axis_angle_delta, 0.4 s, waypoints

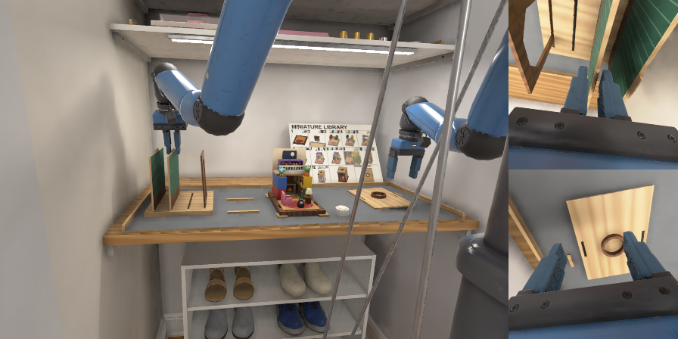R 522 -321 119, 8 0 -100, 0 100 0, 76. L 592 446 195, 26 -1 -97, 2 100 -1, 18. Base. Camera -286 322 328, 96 -15 -22, -15 -99 2

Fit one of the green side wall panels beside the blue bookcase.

right position: 0.0 0.0 0.0; rotation: -0.30 -0.94 -0.17 0.1; gripper: 7.5
left position: 0.0 0.0 -0.2; rotation: 0.55 0.80 0.23 0.1; gripper: 1.1
base: 0.0 0.0 0.0
